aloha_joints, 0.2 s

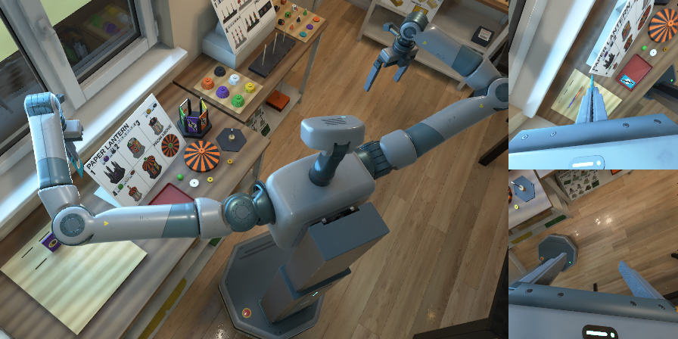R joints 13 112 12 120 -59 100 -148, 360 -482 476, 0 0 -100, 0 -100 0, 128. L joints 112 78 -93 86 -87 109 -8, 502 643 391, 0 1 -100, -27 -96 -1, 3. Torso joints 740. Base. Camera -291 456 1490, 42 -28 -87, -41 -91 9
[1.956, 1.367, -1.615, 1.499, -1.523, 1.908, -0.135, 0.02, 0.222, 1.946, 0.207, 2.092, -1.026, 1.741, -2.576, 1.00, 0.740, 0.000, 0.000, 0.000]

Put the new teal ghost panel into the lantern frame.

[1.922, 1.264, -1.601, 1.550, -1.472, 1.877, 0.193, 0.00, 0.223, 1.945, 0.206, 2.092, -1.026, 1.742, -2.576, 1.00, 0.740, 0.000, 0.000, 0.000]
